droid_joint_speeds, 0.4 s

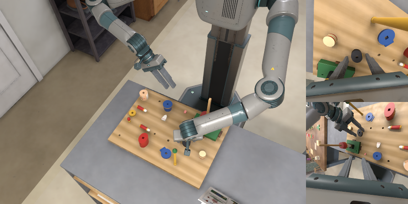R joints 75 50 -88 123 -90 51 -112, 497 -79 1078, 0 61 -79, 0 -79 -61, 36. L joints 73 18 -100 66 99 -73 77, 627 80 881, -26 -16 -95, 53 -85 -1, 66. Torso joints 867. Base. Camera 1194 330 2101, -46 -34 -82, -51 86 -7

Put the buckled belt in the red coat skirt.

[0.00, 0.00, 0.00, 0.00, 0.00, 0.00, 0.00, 0.72, -0.01, -0.01, 0.00, -0.01, 0.00, 0.00, 0.00, 0.80, 0.000, 0.000, 0.000, 0.000]
